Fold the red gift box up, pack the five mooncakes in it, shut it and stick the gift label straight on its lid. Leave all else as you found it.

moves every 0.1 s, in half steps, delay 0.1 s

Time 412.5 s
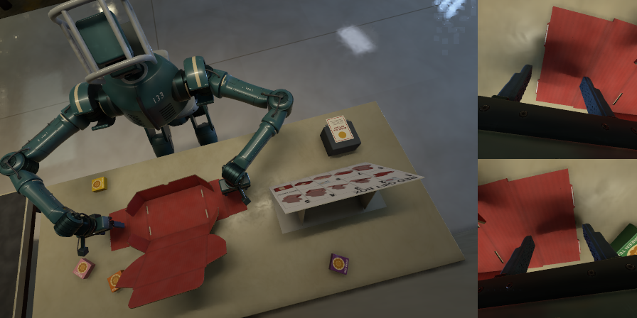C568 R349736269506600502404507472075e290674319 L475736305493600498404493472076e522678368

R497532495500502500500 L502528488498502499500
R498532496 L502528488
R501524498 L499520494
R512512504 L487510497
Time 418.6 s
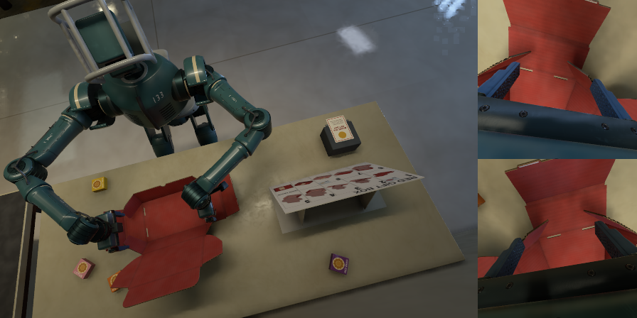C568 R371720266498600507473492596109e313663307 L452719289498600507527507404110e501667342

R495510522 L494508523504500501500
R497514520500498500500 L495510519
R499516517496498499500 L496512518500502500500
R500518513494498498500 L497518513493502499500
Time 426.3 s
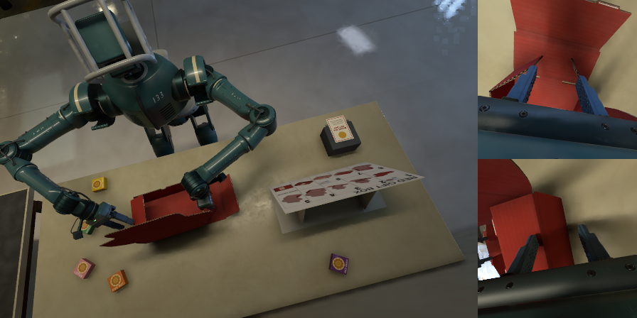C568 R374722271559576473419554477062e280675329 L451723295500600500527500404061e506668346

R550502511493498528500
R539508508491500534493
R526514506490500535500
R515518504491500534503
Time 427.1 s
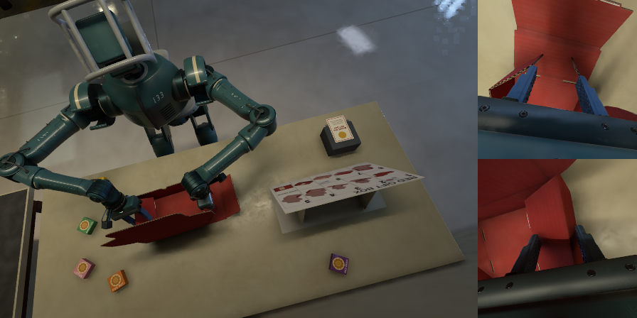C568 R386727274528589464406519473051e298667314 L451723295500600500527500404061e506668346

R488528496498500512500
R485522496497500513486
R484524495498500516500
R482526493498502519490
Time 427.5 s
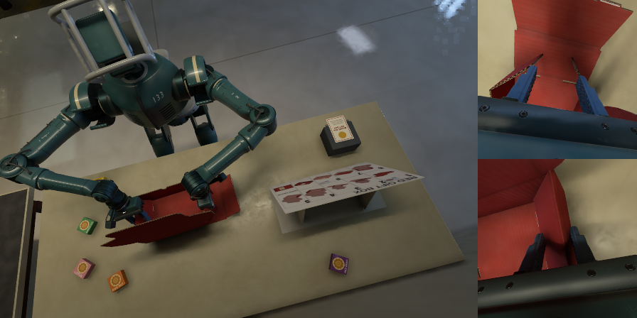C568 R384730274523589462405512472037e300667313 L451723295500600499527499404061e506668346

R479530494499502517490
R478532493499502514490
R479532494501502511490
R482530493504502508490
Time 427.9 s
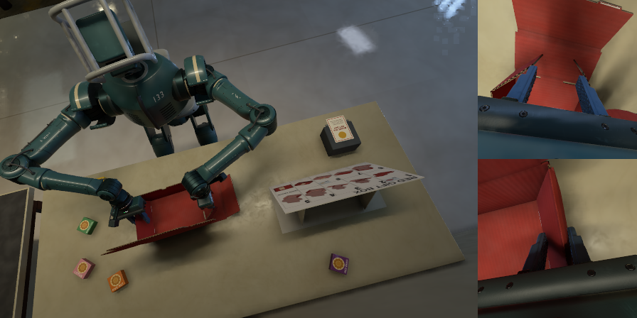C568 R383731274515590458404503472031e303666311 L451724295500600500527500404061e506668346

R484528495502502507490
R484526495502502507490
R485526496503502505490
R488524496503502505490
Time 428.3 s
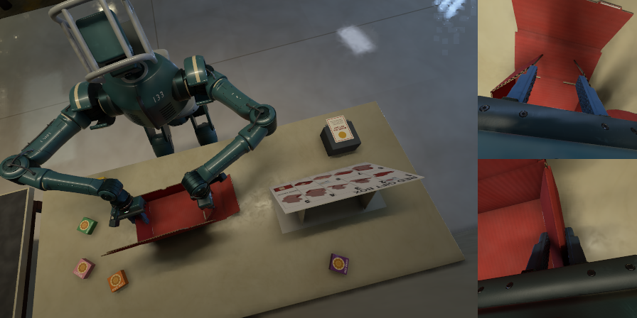C568 R382732274514590458404502472024e303667311 L451724295500600500527500404061e506668346

R490522497502502504490
R490520497502500504490
R492520497503500502490
hold
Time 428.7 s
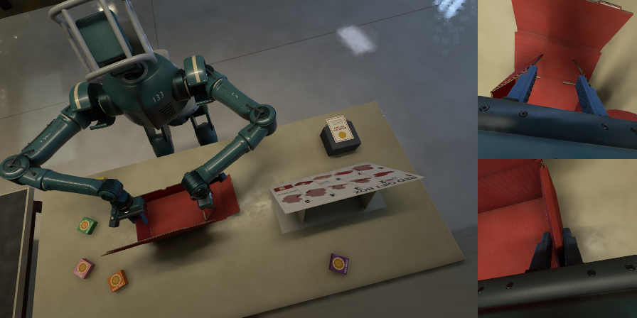C568 R382733273513590458404501472017e303667311 L451724295500600500527500404061e506668346

R494518498503500502500
R496518499503500502504
hold
R498516499
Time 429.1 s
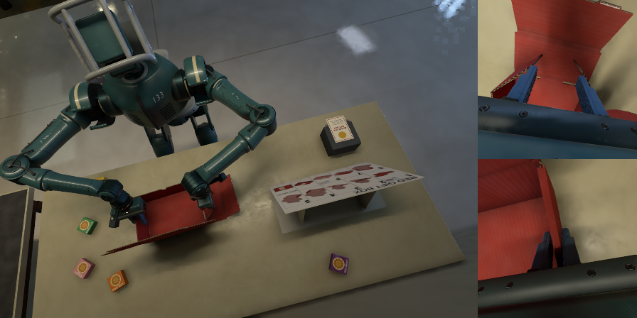C568 R381734273512590459404500473019e303667311 L451724295500600500527500404061e506668346

R500504500500500500497
R500500500500500500486
R500496500
R502494501
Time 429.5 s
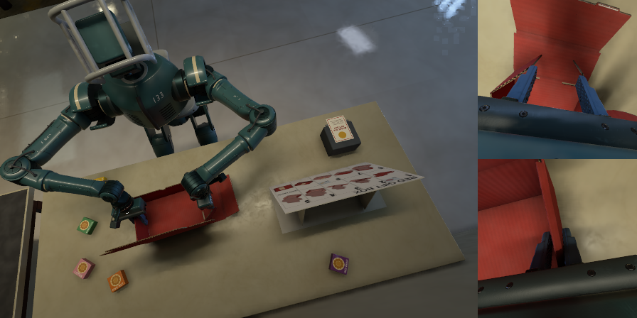C568 R380735273511591459404500473014e303667311 L451724295500600500527500404061e506668346

hold
R502496501
hold
hold
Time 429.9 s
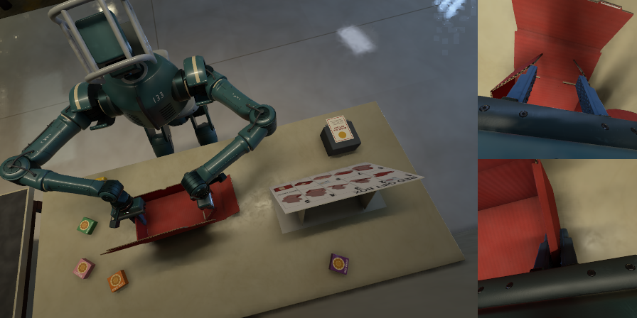C568 R380734273511591459404500473009e303667311 L451724295500600500527500404061e506668346

hold
hold
R503510500
R503522500
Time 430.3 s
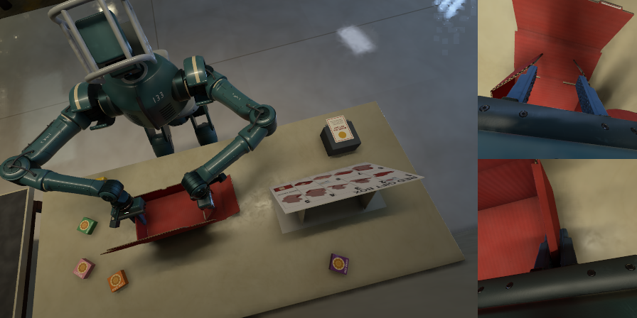C568 R381734273511590459404499473009e303667311 L451724295500600500527500404061e506668346

R500528500
R498534499
R498544499
R500548500
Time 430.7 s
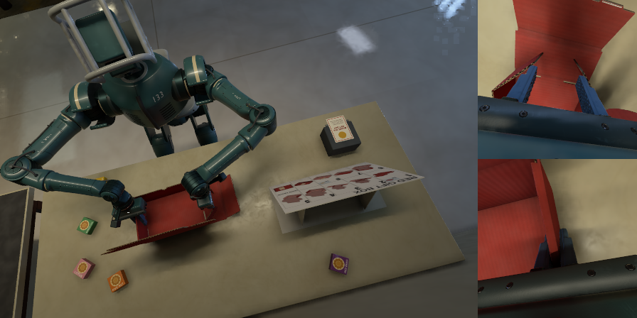C568 R381736273512590458404500473009e303668311 L451724295500600500527500404061e506668346

R500544500
R500548500
R499550502
R499550502
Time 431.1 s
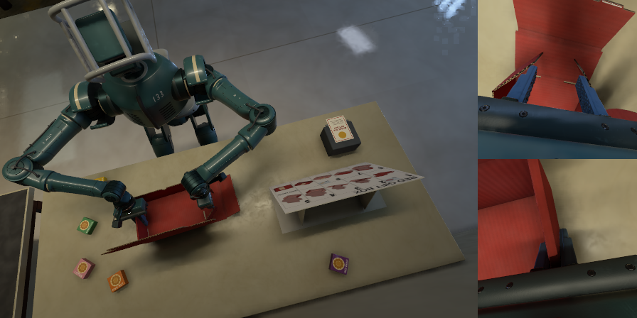C568 R381738273511590457404500473009e303669310 L451724295500600500527500404061e506668346

hold
hold
R500548500
R500536500503498500505
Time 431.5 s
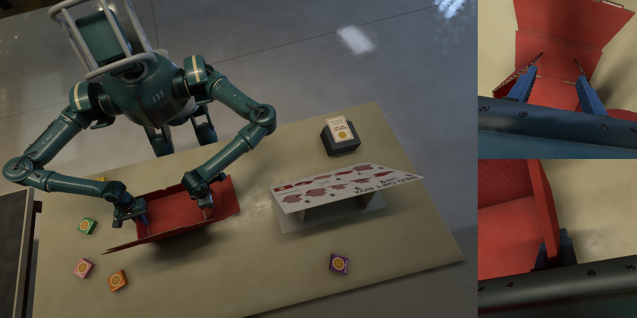C568 R381738273511590458404500473009e303670310 L451724295500600500527500404061e506668346

R500506500
R500484500e500484503
R500478497
R500486497498500499493
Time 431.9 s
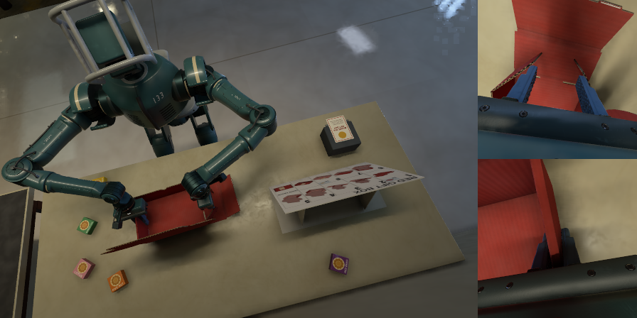C568 R381737273511591460404500472014e303668311 L451724295500600500527500404061e506668346

R500492497
R498494499
R500494500
hold
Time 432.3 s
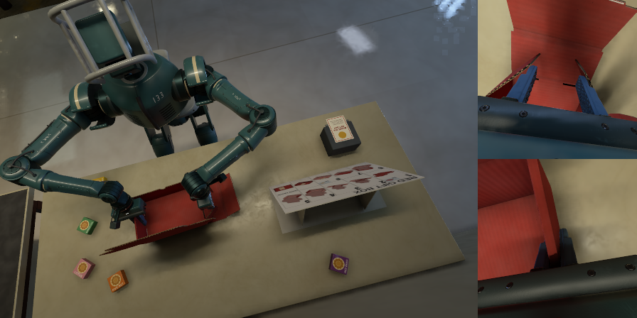C568 R381734273512591460404500472009e303667311 L451724295500600500527500404061e506668346

hold
R500500500498500499496
hold
hold
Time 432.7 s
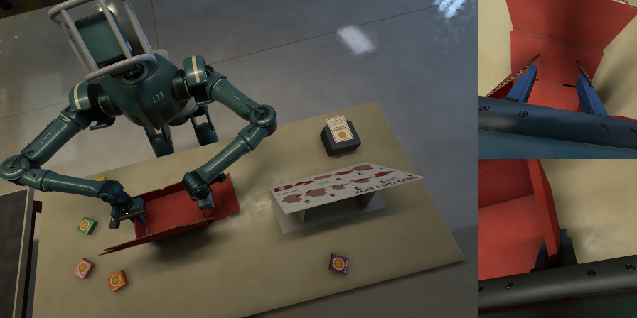C568 R381734273512591459404500472008e303666311 L451724295500600500527500404061e506668346

R502512501501500498508
R502524501
R502528501
R500528500
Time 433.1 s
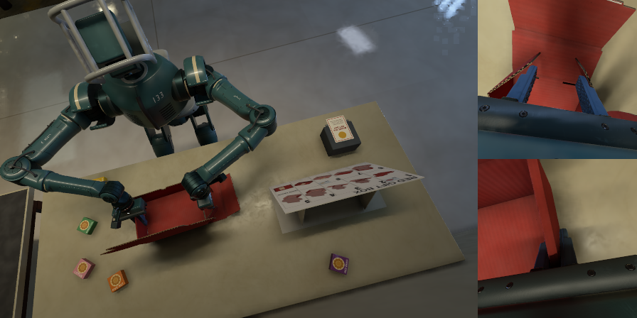C568 R381737273512591459404500472009e303668311 L451724295500600500527500404061e506668346

R499530502500500500508
R499536502
R498540503
R499544502
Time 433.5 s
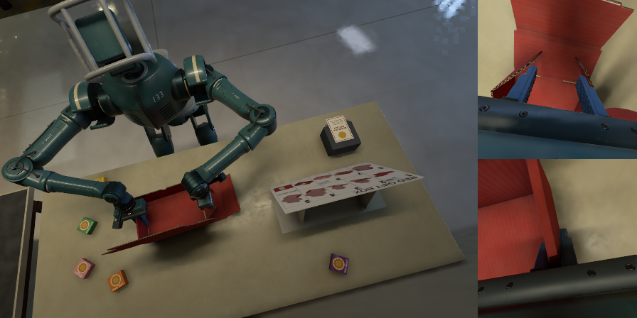C568 R381738273511591459404500472009e304669310 L451724295500600500527500404061e506668346

R499544502500500500500
R500544500
R500544500
hold
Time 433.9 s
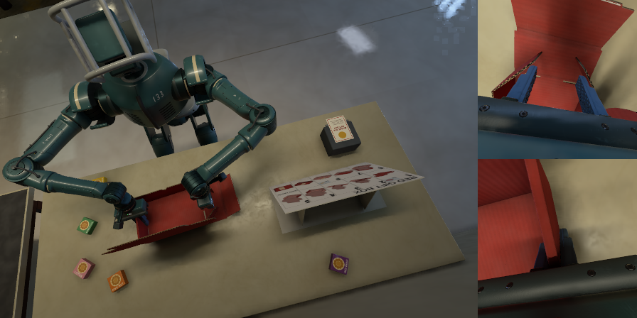C568 R381739273511591460404500473009e304669310 L451724295500600500527500404061e506668346

hold
hold
hold
hold
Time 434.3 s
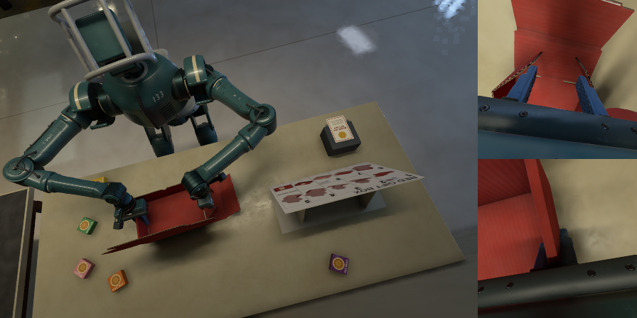C568 R381739273511591461404500473009e304669310 L451724295500600500527500404061e506668346

hold
hold
hold
hold
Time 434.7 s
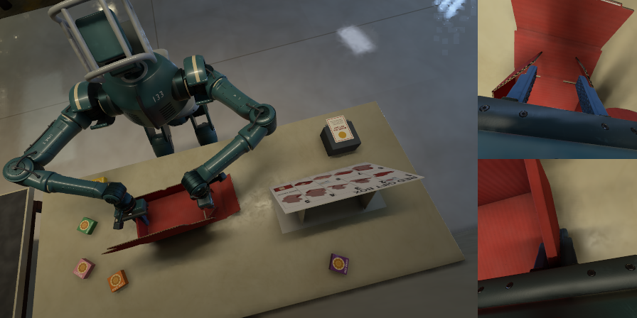C568 R381739273511591461404500473009e304669310 L451724295500600500527500404061e506668346

R501544498496500499514 L508488499502500501514
R504544498 L518478504502500501527
L528490507
R504542498496500499491 L531512506
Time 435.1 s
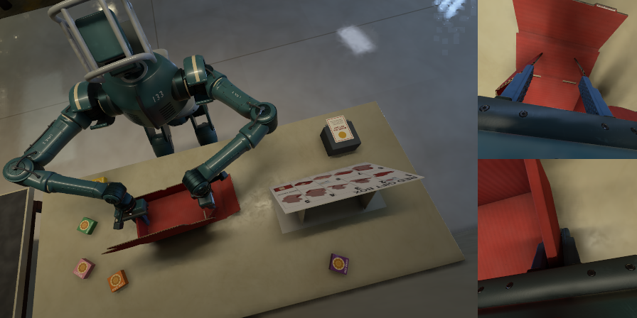C568 R381739274511591461404500473019e304669310 L452721296500600500527500404075e507667348

L522538502
L504558498
R500542497 L489552494
R502542497493500502518 L470550489
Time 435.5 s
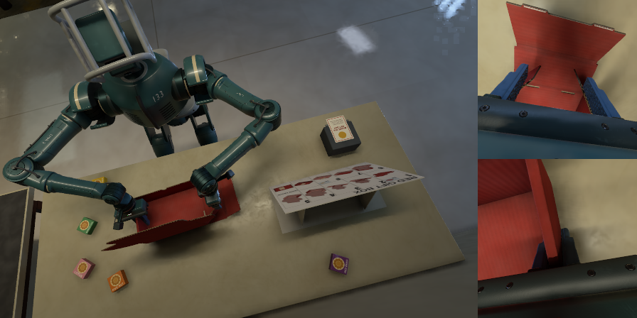C568 R381739274512592462404501472012e304669310 L457726298500600499528499404086e510670351

R502542497493500505500 L448550482
R498540496492502507518 L441512478
R495540496491502511500 L437500480
R494538495490502515500 L439500480500500500500
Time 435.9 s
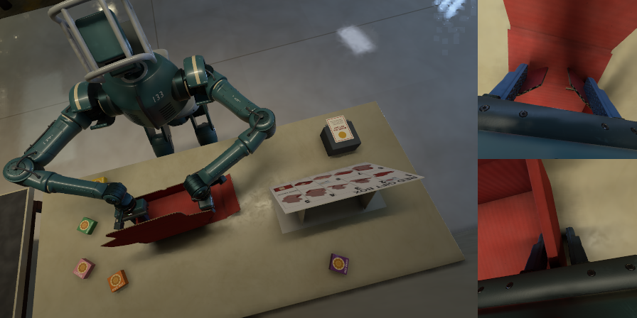C568 R381739274510592461404499472031e304669310 L448732295500600500527500404088e504672344

R495538496490502513500 L441500481
R498538496491502508500 L442500482500500500511
R500538497 L450500483e459490475
R500536497493502502503 L460502486500500500520
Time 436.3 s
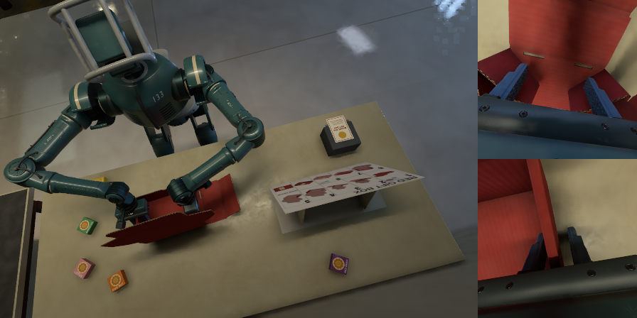C568 R380739273504591460405492471032e307668309 L435732292501600500528500404091e494672336

R504530498495502496500e505510497 L473502489
R508524499497504490485 L485504493
R508520499497504490500
R506516499496502492477 L505504497502500501490
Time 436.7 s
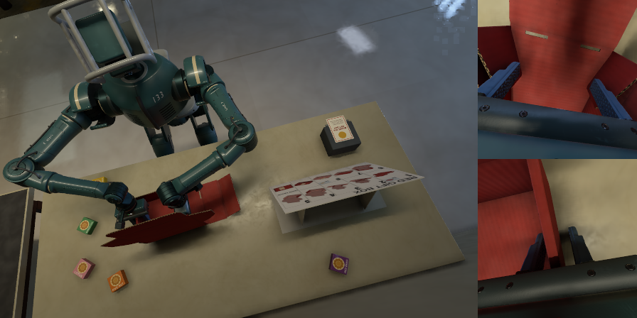C568 R381739273510592461404498472029e305669310 L428732290501600500528500404110e489671333

R504514498 L520502501
R501514498496502499492 L535502505500500500490
L550498511500500500490
L560492517500500500471
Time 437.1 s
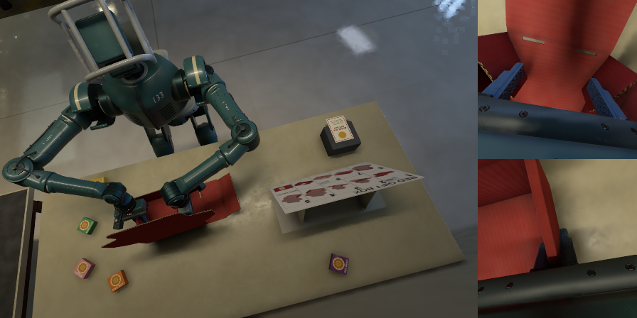C568 R381739273512591461404500472009e304669310 L432732290500600500528500404099e492671335

L562484516
R503514500497500500497 L557474512500500500473
L557454512
L554444515498506499476
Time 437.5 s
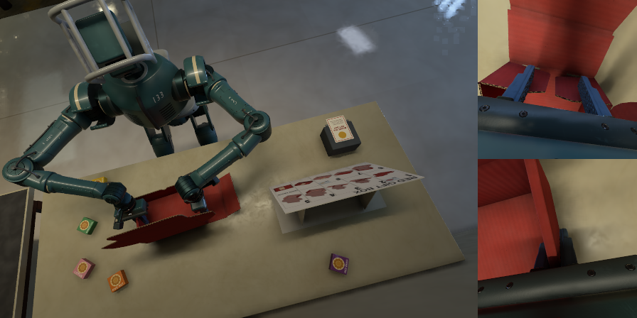C568 R381739273511591461404500472009e304669310 L447727294500600500528500404059e504668345

L553452514492534494500
L553468514483564489474
L557480512478578485500
L563488511478582483500
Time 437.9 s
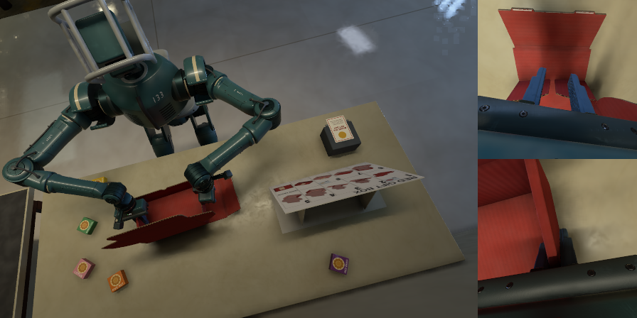C568 R381739273511591461404500472009e304669310 L457718297503600492502492400031e511666352

L564500510477584481500
L567508509478584480500
L565510508478582480500
L563514507478582480494e538520597
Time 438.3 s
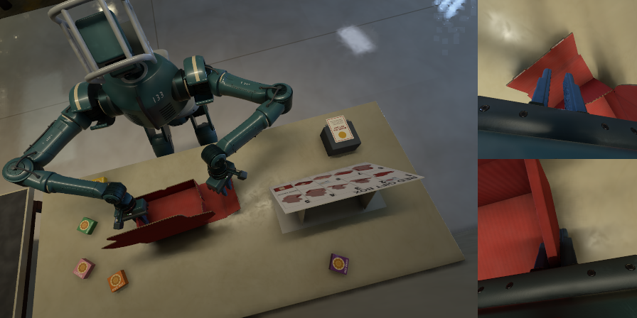C568 R381739273511591461404500472009e304669310 L471717300505596471441480422020e522669369

L557536509480574484500e529522595
L545562508482560491500
L526578503490534500500
L510578500495510506500
